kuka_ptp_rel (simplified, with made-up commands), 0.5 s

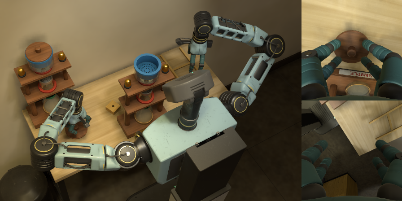R joints 131 64 -92 122 125 -109 94, 327 -226 331, 0 0 -100, 87 -50 0, 83, tips 19 -50 131, 19 49 131, -19 49 131, -19 -49 131. L joints 111 67 -123 117 91 -74 -33, 418 284 68, 0 0 -100, -18 98 -1, 36, tips 19 26 131, 19 -27 131, -19 -28 132, -19 26 131. Torso joints 605. Camera -500 546 1671, 46 -32 -83, -50 -87 6

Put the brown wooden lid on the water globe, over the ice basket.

R: PTP_REL {A1 0.05, A2 -0.04, A3 0.03, A4 -0.05, A5 0.06, A6 -0.05, A7 0.02}
R: GRIP(82.2)
L: PTP_REL {A1 -5.21, A2 -2.85, A3 -0.50, A4 -3.18, A5 -2.47, A6 3.94, A7 0.41}
L: GRIP(35.4)
L: SET_thumb({thumb_x 0.0, thumb_y 1.6, thumb_z 1.0})
L: SET_index({index_x 0.0, index_y -1.6, index_z 1.0})
L: SET_ring({ring_x 0.0, ring_y 2.8, ring_z 1.0})
